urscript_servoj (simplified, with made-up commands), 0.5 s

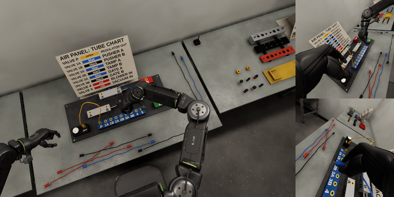R joints 88 42 -102 88 124 -56 -47, 504 -111 200, -20 1 -98, 13 99 -2, 4, tips 12 27 104, 13 50 106, 6 38 54, -8 36 48, -18 35 44. L joints 76 76 -58 117 112 -67 13, 433 218 379, -24 -35 -91, -82 57 0, 14, tips 12 -21 105, 13 -58 105, 5 -37 62, -8 -34 55, -18 -33 50. Torso joints 846. Base. Camera 186 -123 1220, 33 -11 -94, -34 -94 -1
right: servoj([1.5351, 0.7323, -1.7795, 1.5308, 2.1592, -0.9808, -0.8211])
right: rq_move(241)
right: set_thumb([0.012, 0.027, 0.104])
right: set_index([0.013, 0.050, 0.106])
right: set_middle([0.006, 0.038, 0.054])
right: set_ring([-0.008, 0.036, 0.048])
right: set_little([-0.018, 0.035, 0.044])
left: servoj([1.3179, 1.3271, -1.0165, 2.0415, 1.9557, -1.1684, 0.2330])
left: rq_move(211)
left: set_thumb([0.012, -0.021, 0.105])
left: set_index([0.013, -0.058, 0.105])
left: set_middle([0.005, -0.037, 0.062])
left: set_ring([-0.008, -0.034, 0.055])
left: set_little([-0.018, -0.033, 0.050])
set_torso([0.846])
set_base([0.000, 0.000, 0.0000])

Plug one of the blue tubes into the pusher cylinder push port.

right: servoj([1.7147, 0.6975, -1.7968, 1.5835, 1.9517, -0.8129, -0.6708])
right: rq_move(255)
right: set_thumb([0.013, 0.034, 0.102])
right: set_index([0.014, 0.042, 0.103])
right: set_middle([0.006, 0.038, 0.055])
right: set_little([-0.018, 0.034, 0.044])
left: set_thumb([0.012, -0.020, 0.105])
left: set_index([0.012, -0.058, 0.105])
left: set_ring([-0.008, -0.034, 0.056])
